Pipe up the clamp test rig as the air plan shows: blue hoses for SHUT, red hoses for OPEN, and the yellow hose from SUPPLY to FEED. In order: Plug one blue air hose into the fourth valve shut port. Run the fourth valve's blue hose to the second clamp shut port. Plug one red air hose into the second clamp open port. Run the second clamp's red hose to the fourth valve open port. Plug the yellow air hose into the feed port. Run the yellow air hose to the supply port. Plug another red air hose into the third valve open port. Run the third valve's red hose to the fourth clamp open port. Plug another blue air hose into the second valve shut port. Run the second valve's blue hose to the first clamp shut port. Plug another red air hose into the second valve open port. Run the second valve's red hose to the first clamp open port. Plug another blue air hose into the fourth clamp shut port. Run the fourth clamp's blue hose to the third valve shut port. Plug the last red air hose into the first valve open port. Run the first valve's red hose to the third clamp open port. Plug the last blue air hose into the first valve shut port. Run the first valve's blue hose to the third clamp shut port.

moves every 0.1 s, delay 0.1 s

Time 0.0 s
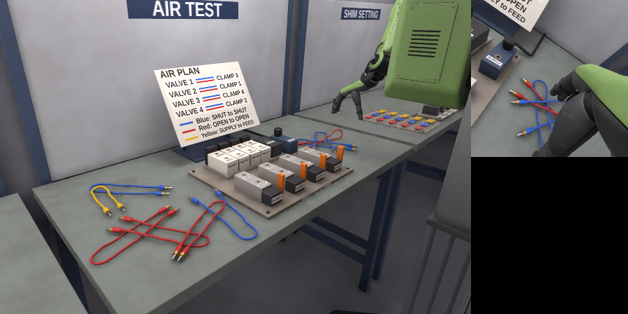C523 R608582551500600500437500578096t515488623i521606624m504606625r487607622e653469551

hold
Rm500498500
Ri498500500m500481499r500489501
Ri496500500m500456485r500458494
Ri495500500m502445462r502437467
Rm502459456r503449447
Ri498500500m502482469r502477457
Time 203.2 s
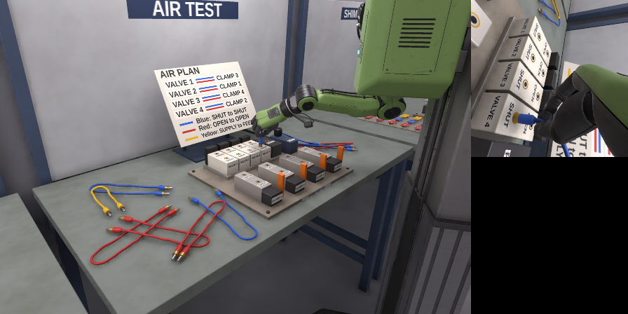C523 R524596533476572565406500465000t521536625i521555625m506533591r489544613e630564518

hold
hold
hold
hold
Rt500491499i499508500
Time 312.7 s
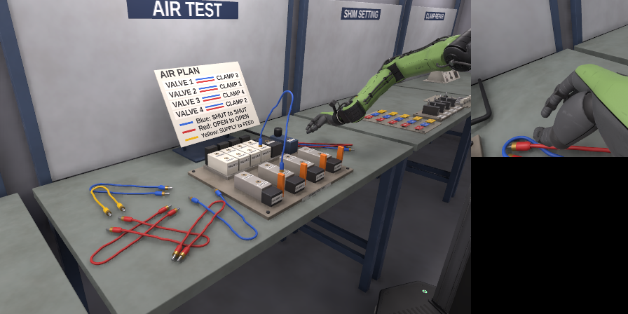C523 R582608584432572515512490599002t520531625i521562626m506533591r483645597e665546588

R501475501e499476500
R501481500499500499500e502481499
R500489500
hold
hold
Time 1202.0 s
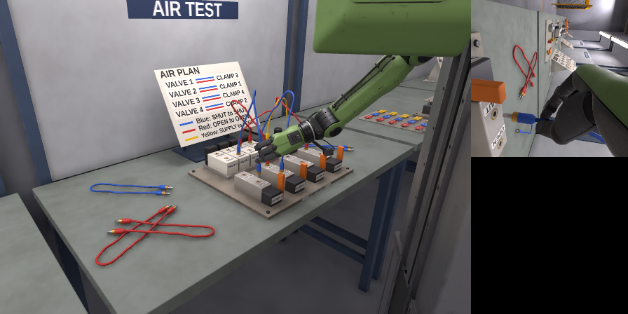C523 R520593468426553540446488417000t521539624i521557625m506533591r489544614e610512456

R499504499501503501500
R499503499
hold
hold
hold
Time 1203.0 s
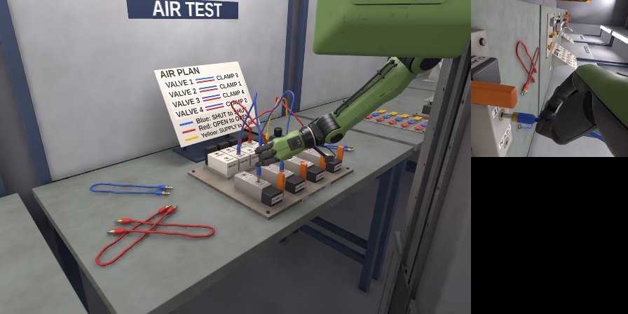C523 R520596468427551545442488419000t521539624i521557625m506533591r489544614e611515452

R500502500500502500500
R500503499
R500502499500501500500
hold
hold
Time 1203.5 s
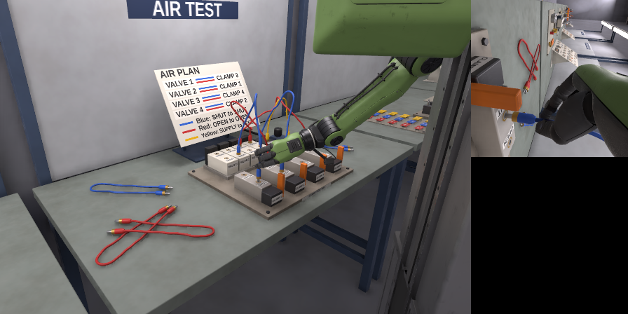C523 R520597468428551547440488421000t520539624i521557625m506533591r489544614e611517450

hold
hold
R500504500e500504501
R500508500e500509501
R500510500e500510500
R500507500
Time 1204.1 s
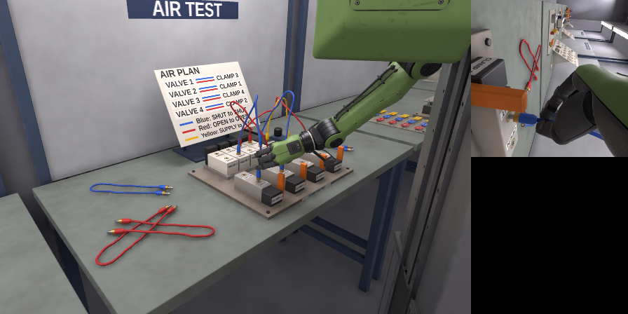C523 R520599468428551547440488421000t520539624i521557625m506533591r489544613e611518450

hold
hold
hold
R502503502
R502503503
hold
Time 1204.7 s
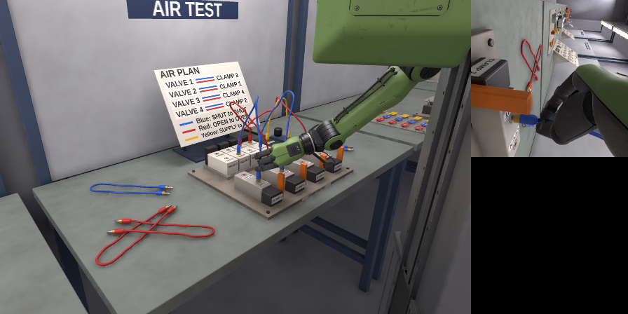C523 R520600468428551547440488421000t520539624i520557625m506533591r489544613e611520450

R501504503
R501504502500501499500
hold
hold
hold
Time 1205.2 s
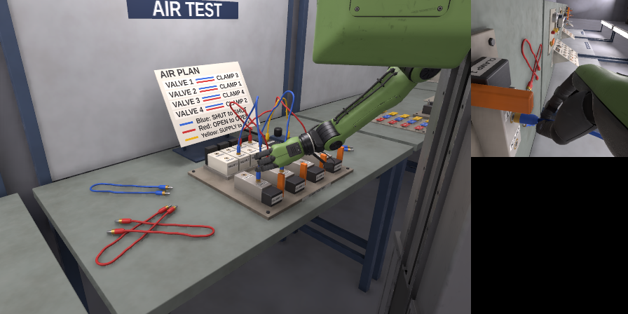C523 R520600468428551547440488421000t520539624i520557625m506533591r489544613e611520450

hold
R502504502
R502506502e500503500
hold
hold
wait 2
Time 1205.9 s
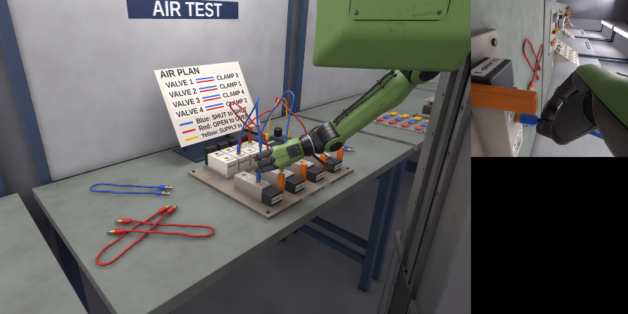C523 R520601468428551547440488421000t520539624i520557625m506533591r489544613e611521450

R501504502
R501506502
R502506502
hold
Rt503513496
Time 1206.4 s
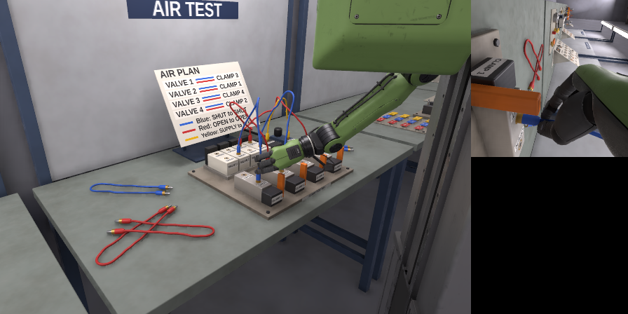C523 R520602468428551547440488421000t518539624i520557625m506533591r489544613e611522450

Rt503512497
hold
Rt505517494
Rt506518493
Rt508517493
R501502502t509517493
R501497502t511517493e500495501
R501493502t512517493e500491500
R501493501t507517493
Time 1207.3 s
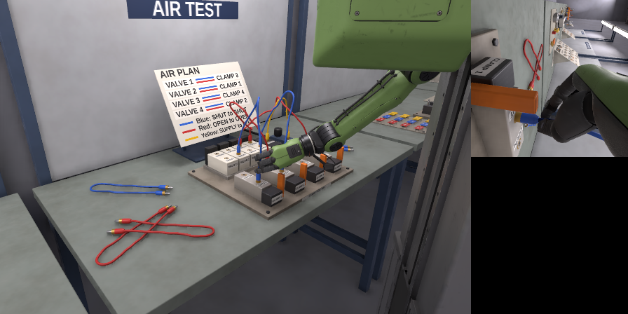C523 R520601468428551547440488421000t519541624i521559625m505533591r489544614e611521450

Rt503517493
Rt502517493
hold
hold
hold
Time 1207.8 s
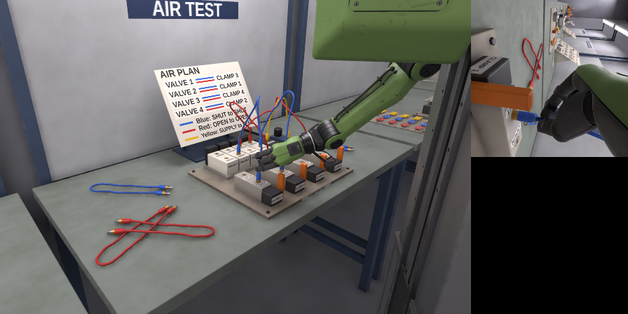C523 R520600468429552547439488421000t519541624i521559625m506533591r489544614e611519449

R499498499
R499497499
R500496499
hold
hold
hold
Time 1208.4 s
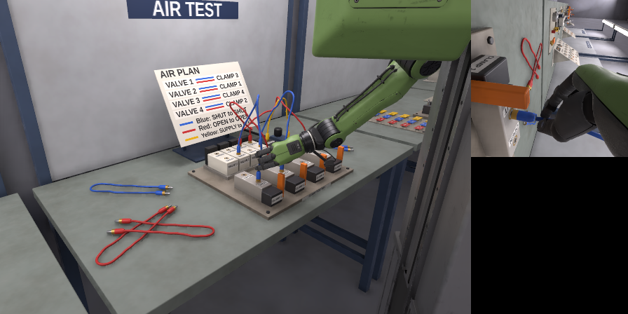C523 R520599469429552547439488421000t519541624i521559625m506533591r489544614e611518450

Rt502514495
Rt502509496i499487494
Rt502508497
hold
Rt502508497
Ri499487495
hold
hold
Rt501508497
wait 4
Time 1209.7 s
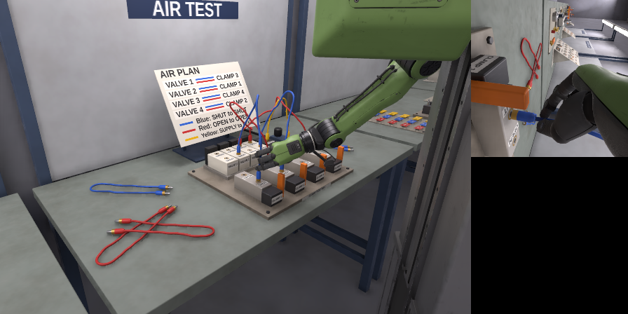C523 R520599469429552547439488421000t520540624i522558625m506533591r489544614e611518450

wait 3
R500498499500499500500
R500496499500498500500
R500493499500497500500
R501493499500496500500
R501494500500496500500
R500494500500496500500
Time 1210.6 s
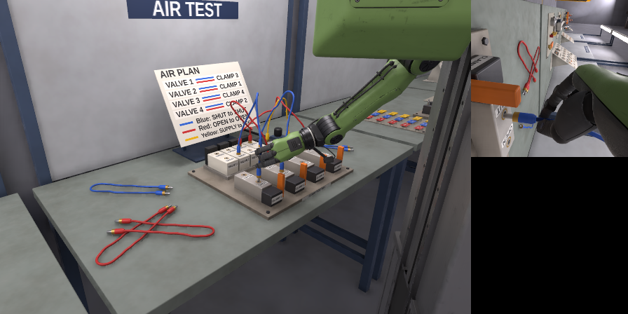C523 R520596468426551544443488419000t520540624i522558625m506533591r489544614e611516452

R500495500500497500500
R500496501500497500500
R500497501
R500497500500498500500
hold
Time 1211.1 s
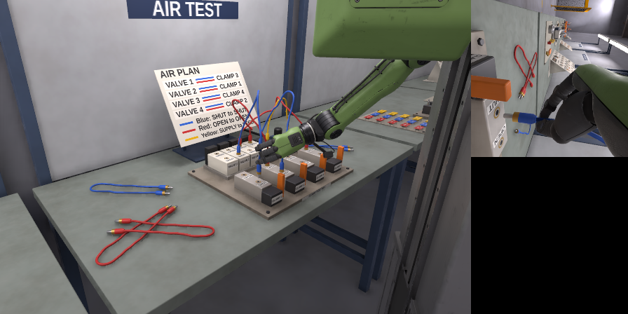C523 R520594468424551540447488416000t520540624i522558625m506533591r489544613e610513456

hold
hold
R500501500499501501500
R500502499
R500503499499502501500
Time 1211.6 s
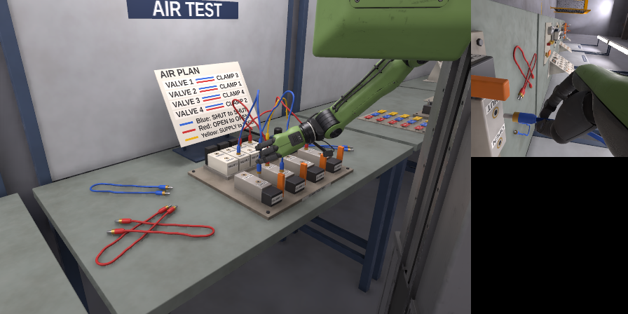C523 R520593468424551539448487416000t520540624i522558625m506533591r489544613e610512456

R499504499498503501500
R499505499499503501500
R500504499
R500502500500501500500
hold
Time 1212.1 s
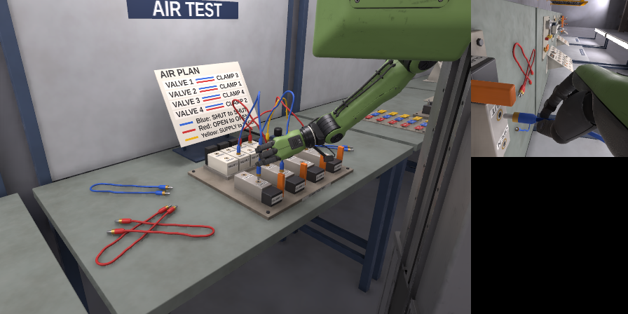C523 R520595468424551542445485418000t520540624i522558625m506533591r489544613e610515453

hold
hold
R500500499
R500502499500502500500
R499503499
R499502499500502500500
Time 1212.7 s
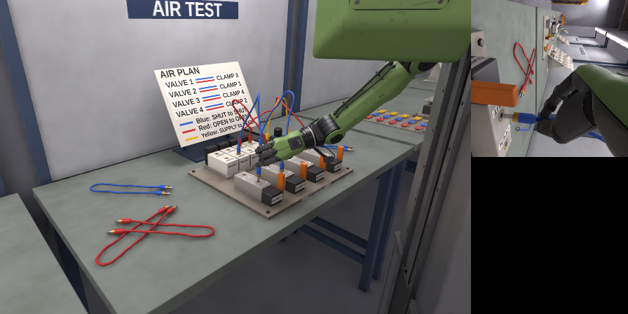C523 R520596468425551542444484419000t520540624i522558625m506533591r489544613e610516453

R500502499
R500502500500501500500
hold
hold
hold
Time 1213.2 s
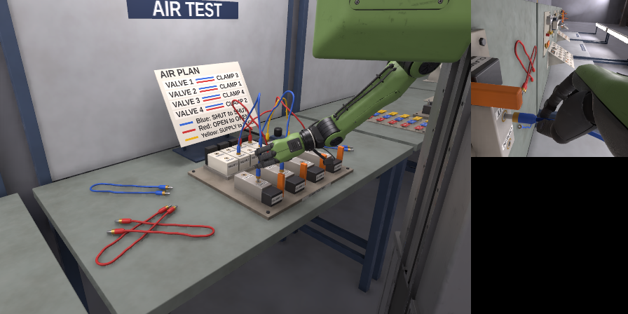C523 R520597468426551544442484420000t520540624i522558625m506533591r489544613e610518451

R501502499
R501506499e500506499
R500510500e500510499
R500509500
hold
hold
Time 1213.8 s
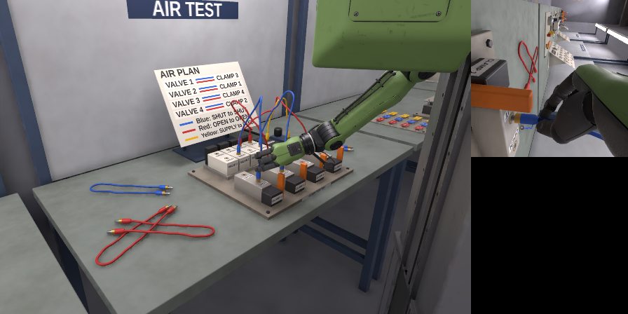C523 R520600468426551544442484420000t519540624i522558625m506533591r489544613e610521451

R501502502500501499500
hold
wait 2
R502502502
hold
R503503503
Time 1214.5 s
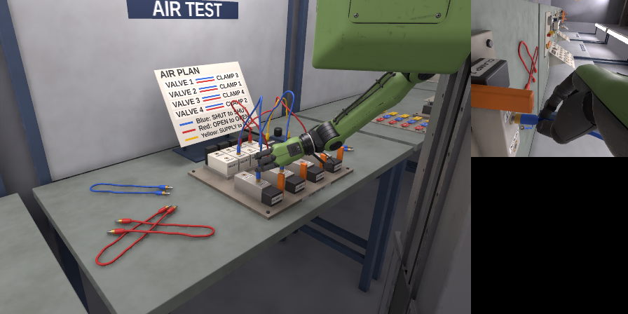C523 R520600468426551544442484420000t519540624i522558625m506533591r489544613e610521451

hold
R502503502
hold
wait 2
R501504502
R501506502
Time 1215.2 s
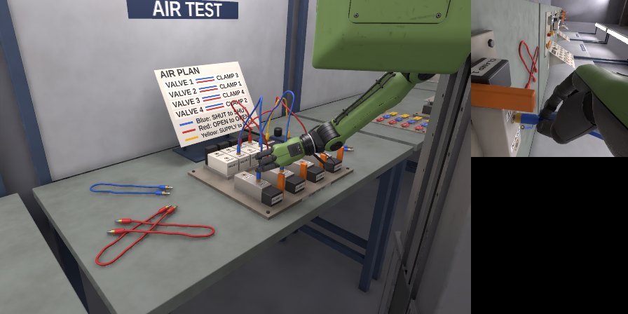C523 R520600468426551544442484420000t519540624i522558625m506533591r489544613e610521451

hold
hold
hold
R502503501
R501505501
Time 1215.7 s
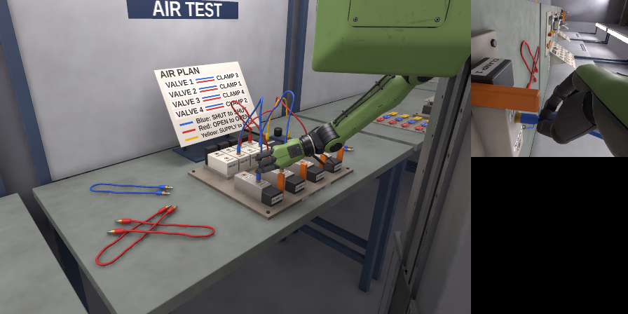C523 R520601468426551544442484420000t519540624i522558625m506533591r489544613e610522451

R501506501
R502505502500501499500t502510497
Rt505517493
Rt506520492
Rt508519492
Rt509519492
Rt511519492
R501500502t512518492
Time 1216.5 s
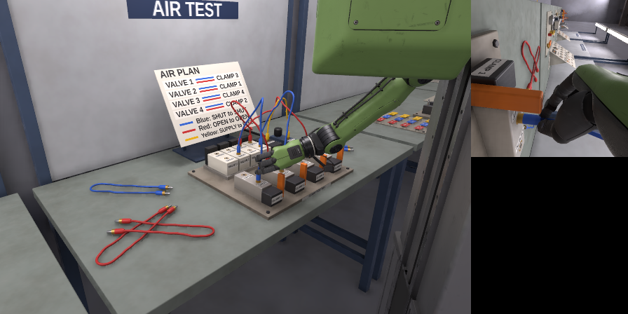C523 R520602468426550544442484420000t519541624i522558625m505533591r489544613e610523451

R501496502e500493499
R501494502t512518492
Rt506519492
Rt503519492
hold
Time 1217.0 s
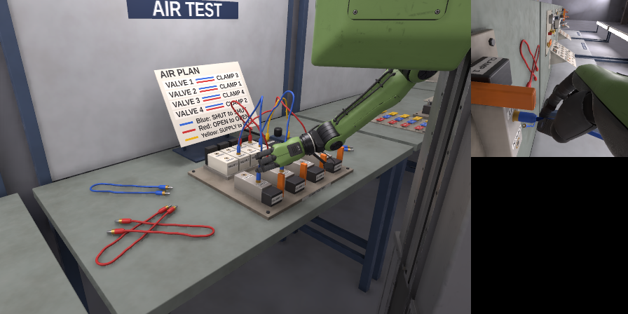C523 R520600469427551545441485421000t520542624i523559625m505533591r489544614e610520451

R500499499t502519492
hold
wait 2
R500498499
hold
hold
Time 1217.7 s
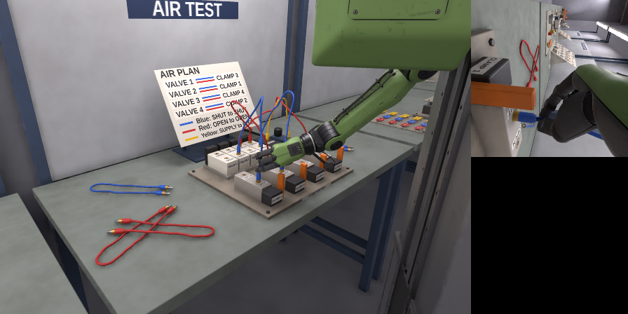C523 R520600469427551544441485421000t519542624i522559625m505533591r489544614e610520451

Rt501504498i499502500r499509506
Rt501493500i499505500r500513506
Rt500492501r500513505
Rt499492501r500511502
R501500500r500511502
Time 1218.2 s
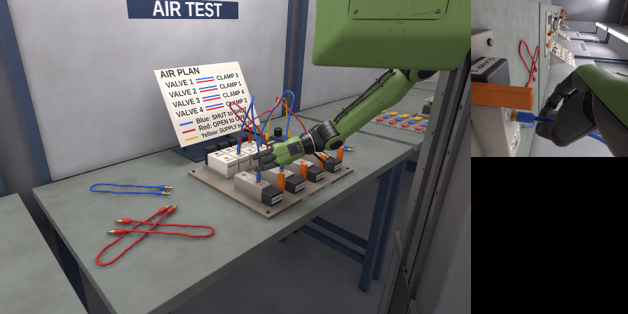C523 R520600468426551544442484420000t520536624i521563625m506533591r488558620e610520451

Rr499512502
Rt500499500r499512501
hold
Rr500504500
hold
